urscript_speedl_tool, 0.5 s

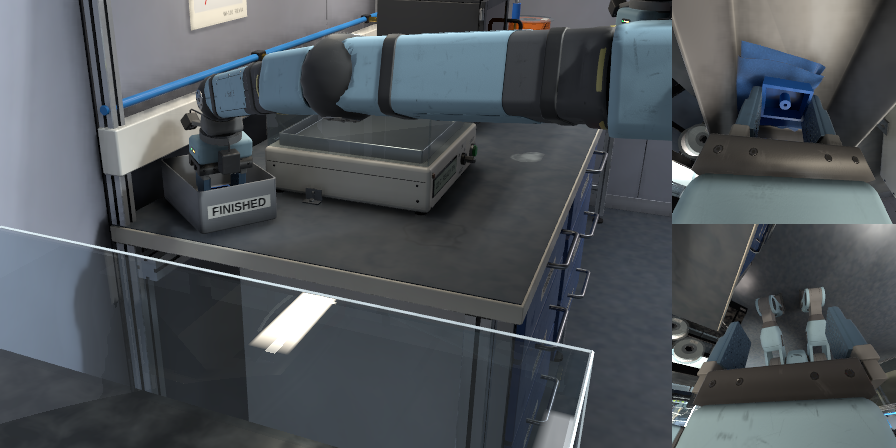R 481 250 1171, 0 100 0, 93 0 36, 94. L -201 457 1214, -8 99 14, 87 0 49, 49. Camera 499, 0 39 92, 100 0 0

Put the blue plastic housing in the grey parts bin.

speedl(in_tool([0.000, 0.000, 0.000, 0.00, 0.00, 0.00]), a=5) # right
rq_move(0) # right
speedl(in_tool([-0.002, -0.001, 0.014, 0.00, 0.00, 0.00]), a=5) # left
rq_move(149) # left
